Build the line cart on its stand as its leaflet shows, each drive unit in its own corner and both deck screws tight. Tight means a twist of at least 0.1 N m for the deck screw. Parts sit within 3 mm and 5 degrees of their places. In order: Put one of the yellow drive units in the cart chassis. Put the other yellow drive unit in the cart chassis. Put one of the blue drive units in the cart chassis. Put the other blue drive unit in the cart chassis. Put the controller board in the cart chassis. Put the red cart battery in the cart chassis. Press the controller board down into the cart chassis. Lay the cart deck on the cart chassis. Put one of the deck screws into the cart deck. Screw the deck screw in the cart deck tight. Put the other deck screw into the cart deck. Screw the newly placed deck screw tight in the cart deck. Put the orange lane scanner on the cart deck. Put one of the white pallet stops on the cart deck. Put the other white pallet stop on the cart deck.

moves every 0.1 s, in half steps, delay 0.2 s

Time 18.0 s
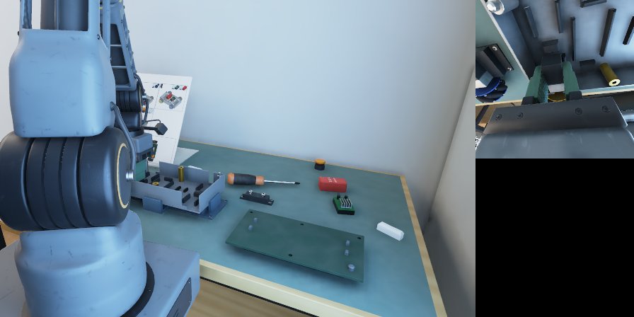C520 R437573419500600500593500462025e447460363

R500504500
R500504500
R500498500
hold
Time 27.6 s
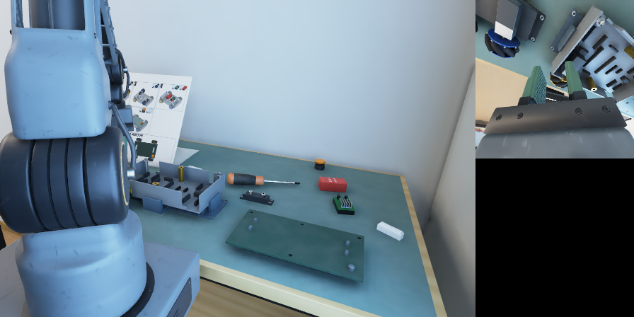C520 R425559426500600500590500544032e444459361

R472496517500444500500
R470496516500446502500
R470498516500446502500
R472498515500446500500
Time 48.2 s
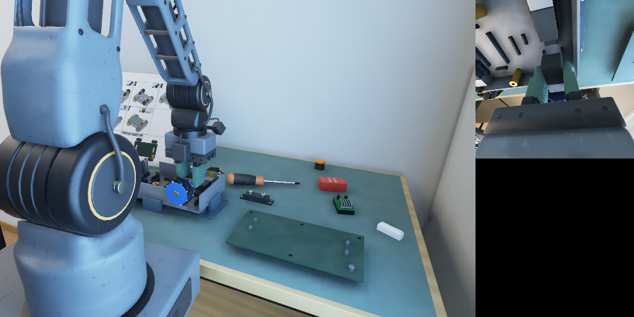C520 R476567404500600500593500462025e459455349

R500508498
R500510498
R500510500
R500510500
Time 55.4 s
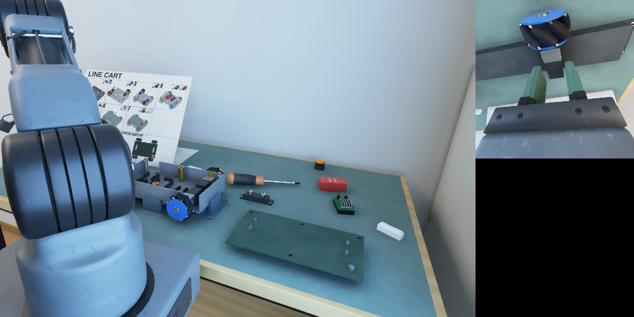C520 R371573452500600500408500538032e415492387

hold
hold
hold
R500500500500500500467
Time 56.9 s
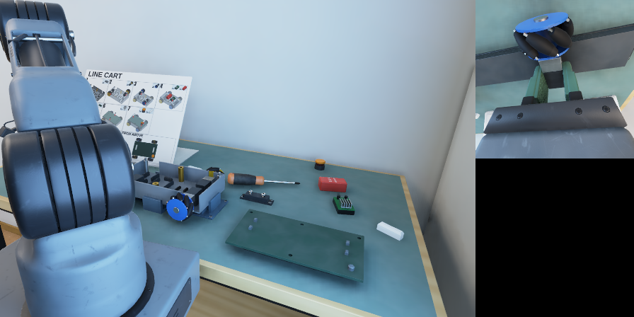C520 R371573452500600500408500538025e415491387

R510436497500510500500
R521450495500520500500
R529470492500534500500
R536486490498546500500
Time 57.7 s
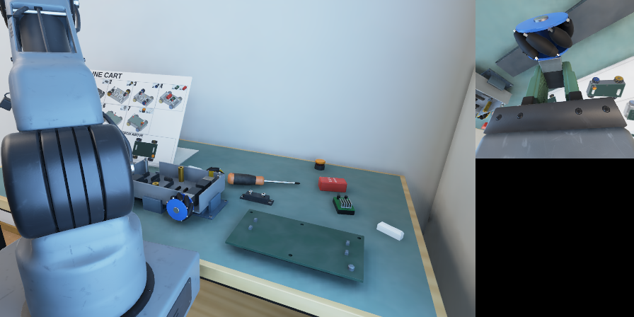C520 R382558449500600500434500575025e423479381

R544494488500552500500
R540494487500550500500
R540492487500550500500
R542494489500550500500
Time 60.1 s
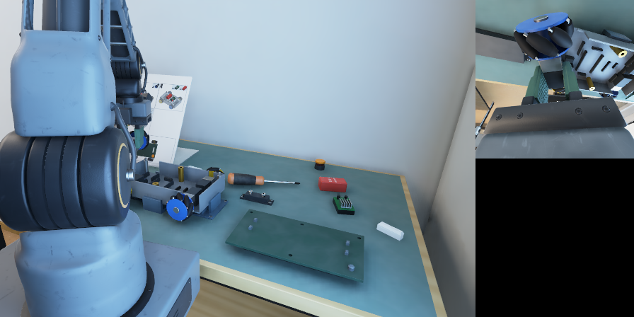C520 R436557435500600500600500493025e448460365

R531502492500538498500
R521500495500528498500
R510498497500514500500
hold
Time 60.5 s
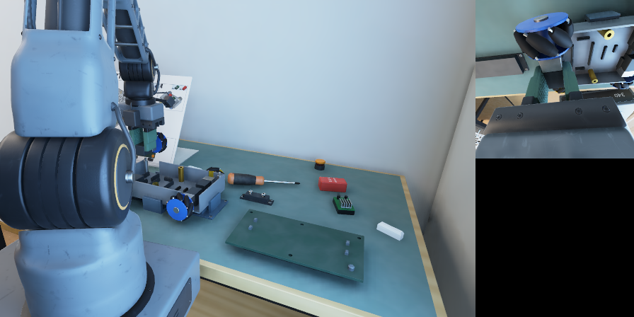C520 R442557433500600500593500464025e450459364

R500500500500500500500
hold
R500500500
R502510500
R502520500
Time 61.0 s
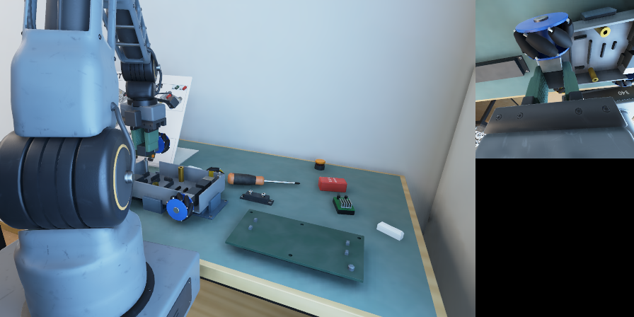C520 R443558433500600500593500462025e450459364

R500526500
R500524500
R500514500
hold
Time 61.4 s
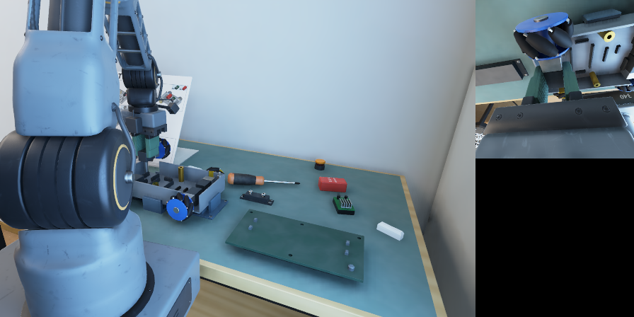C520 R443563433500600500593500462025e450461366

hold
hold
R500502500
R500506500
R500508500
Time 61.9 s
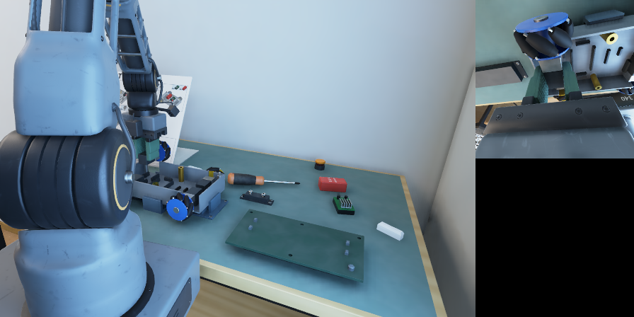C520 R443563433500600500593500462025e450461367

R500508500
R500508500
R500508500
R500510500
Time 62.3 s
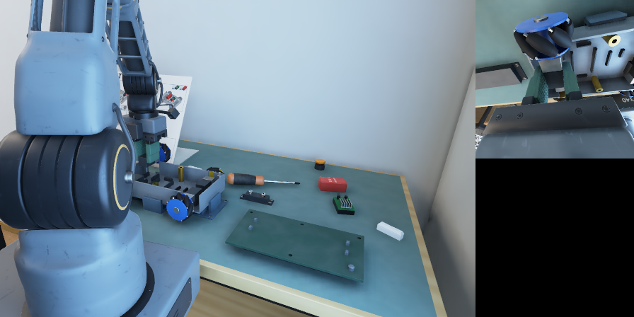C520 R443565433500600500593500462025e449462368

R502510500
R502508500
R500508500
R500510500
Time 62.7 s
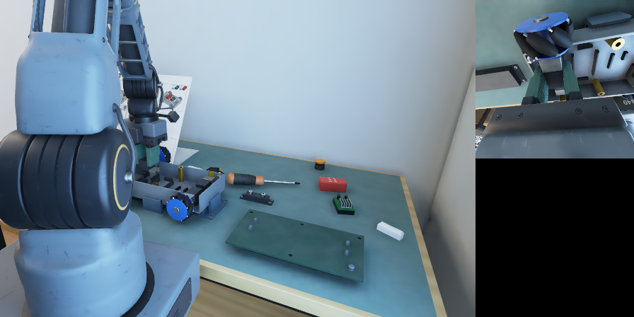C520 R443568433500600500593500462025e449462369

R500510500
R502508500
R502508500
R500508500
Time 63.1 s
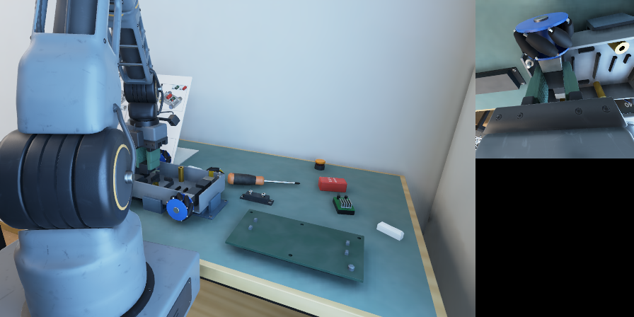C520 R443570433500600500593500462025e449463371

R500510500
R500510500
R500508500
R500508500
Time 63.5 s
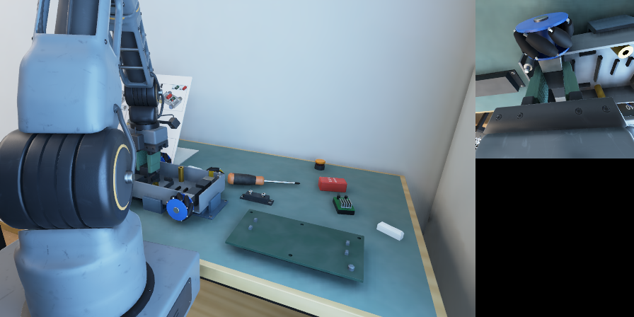C520 R443572433500600500593500462025e449464372

R500508500
R500510500
R500510500
R500506500
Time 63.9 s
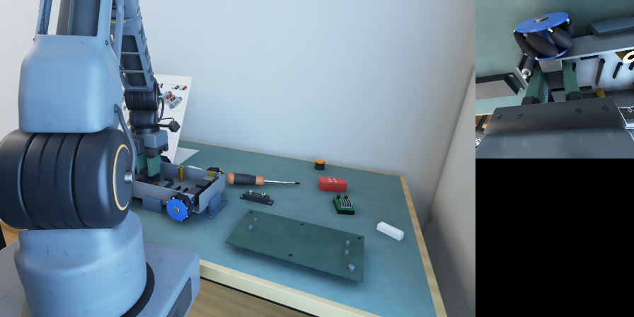C520 R443575433500600500593500462025e449465374

R500504500
hold
hold
R500502500500500500514
R500500500500500500507
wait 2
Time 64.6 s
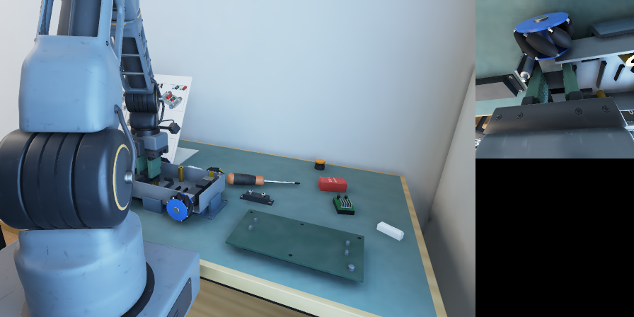C520 R443575433500600500593500462025e449465374

R500498500
hold
hold
hold
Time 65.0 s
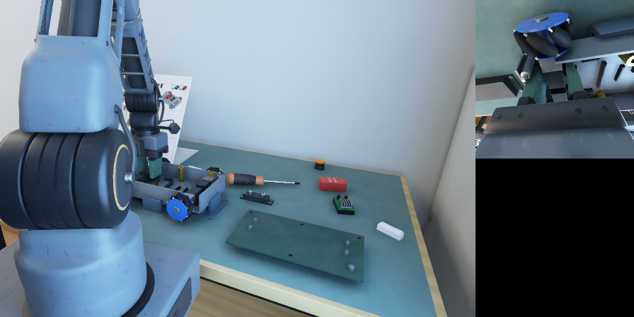C520 R443575433500600500593500462032e449465374

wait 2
R500478500
R500454500
R500444498
R500450500
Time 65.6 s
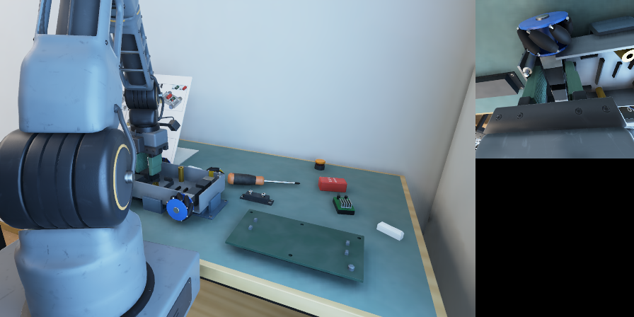C520 R443570433500600500593500462032e449463371

R500470500
hold
hold
hold
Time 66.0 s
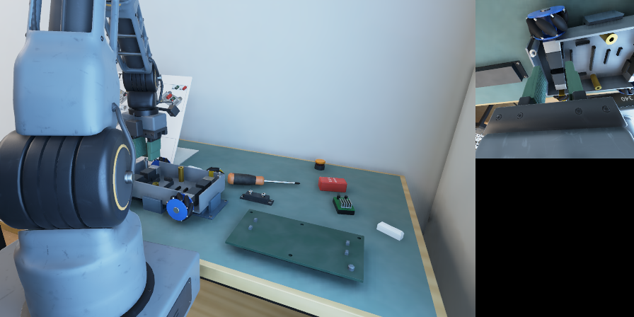C520 R443563433500600500593500462032e450461367

R521494497500500500525
R543486492500498500500
R569480485500496500500
R585476483500494500500
R595482482500494500500
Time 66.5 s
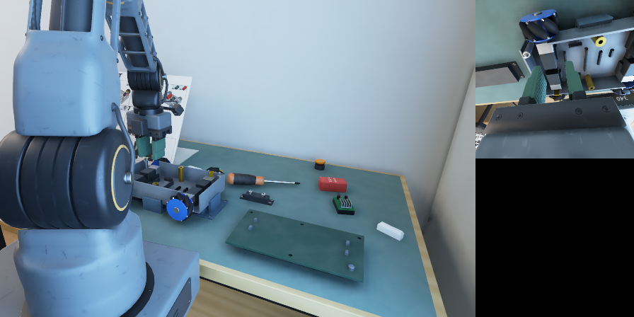C520 R450561432500600500593500463035e453459364

R597492482500494498500
R597498484500492498500
R597500484498492500500
R599500485498494500500
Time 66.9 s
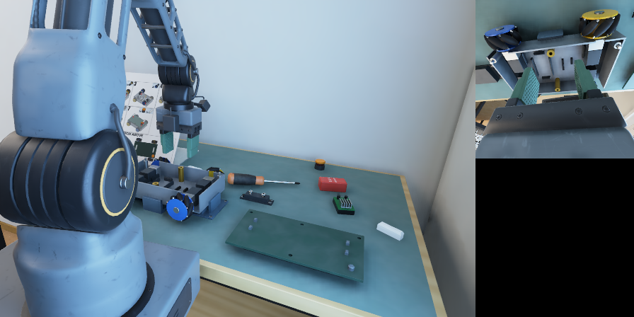C520 R470558428500600500595501468057e459458360

R599500485500494498500
R599500485500494498500
R601500485500492498500
R601502485500492498500
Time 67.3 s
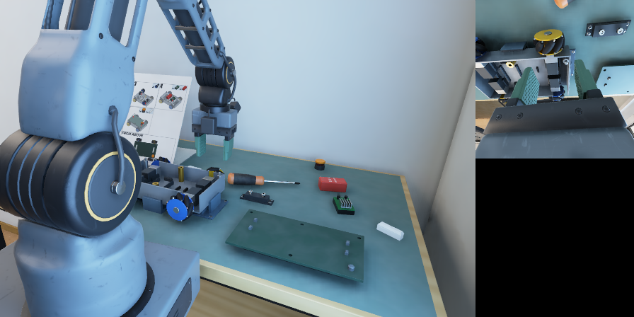C520 R492558424499600500596501473057e467459361

R599502485500494498500
R599502485500494500500
R599502485498494500500
R599502485498492498500
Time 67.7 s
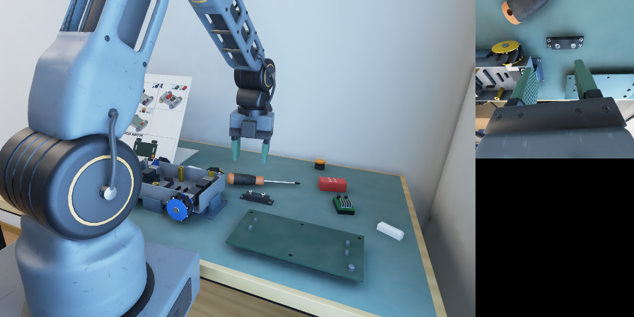C520 R514558420500600500598501478057e476462362

R599502485500492498500
R599502485500494498500
R597502484500494500500
R597502484500494500500
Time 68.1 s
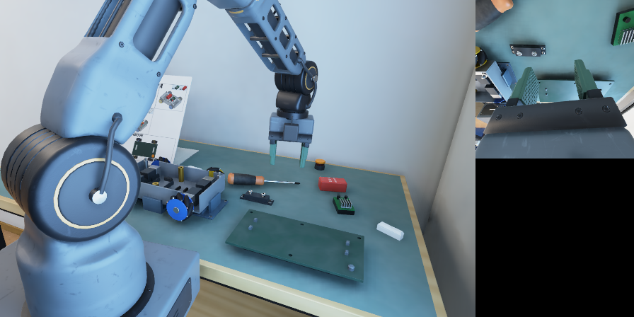C520 R536559417499600500599501484057e486468364

R597504486500494498500
R588522487500494498500
R576544492500496498500
R549552496
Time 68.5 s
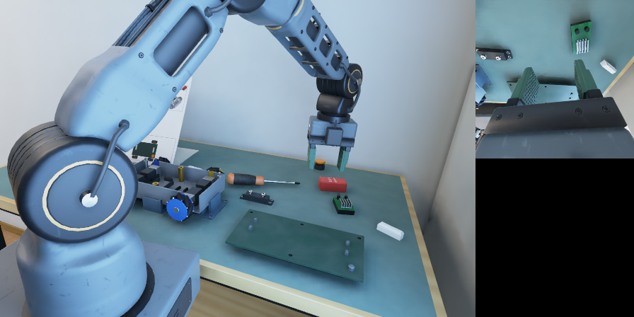C520 R557560413499600500599500488057e498477366

R522548501
R506528503
hold
hold
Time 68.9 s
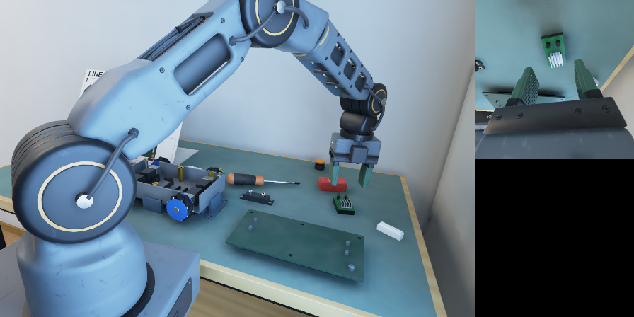C520 R566570412500600500599500490057e504484368

R500500500
R500502500
R500510500
R500518502
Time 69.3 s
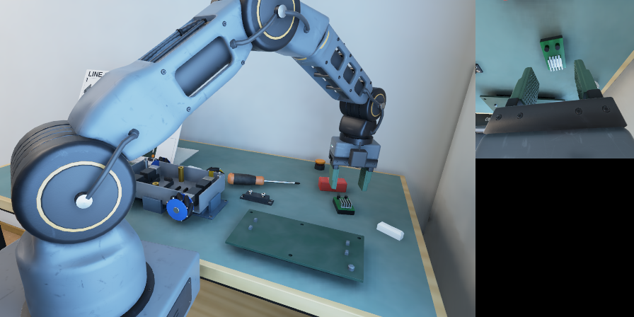C520 R566570412500600500599500490057e504484368

R499530504
R499538504
R500542502
R502538500
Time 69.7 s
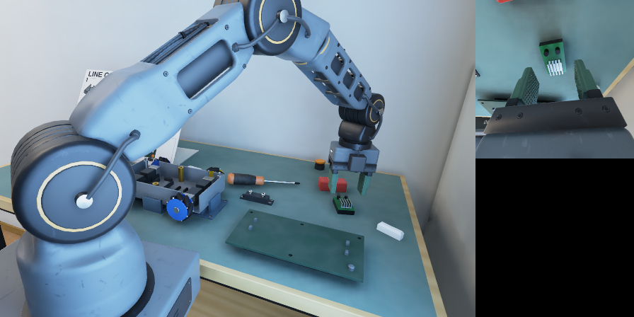C520 R566575413500600500599500490057e506487369

R500532500
R500524500
hold
R500502500
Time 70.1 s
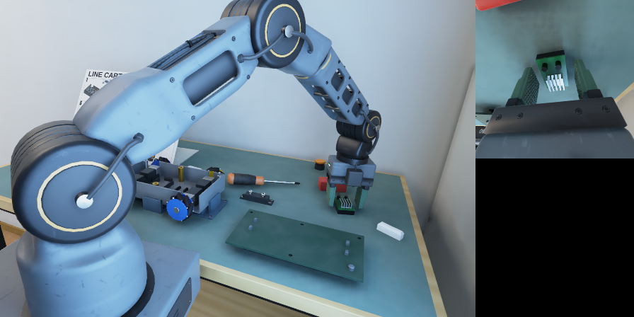C520 R566583413500600500599500490057e508490371

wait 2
R500500500500500500460
R500500500500500500460
R500500500500500500460
R500500500500500500460
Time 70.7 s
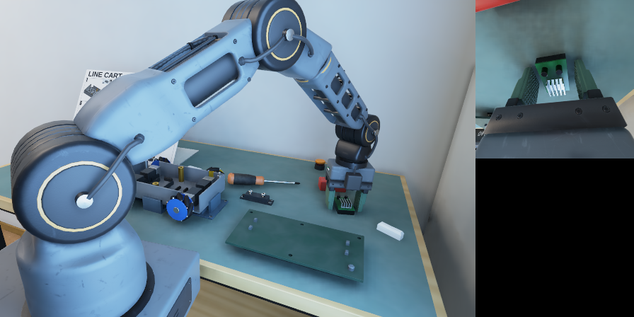C520 R566584413500600500599500490057e508490371

R500500500500500500460
R500500500500500500462
hold
hold
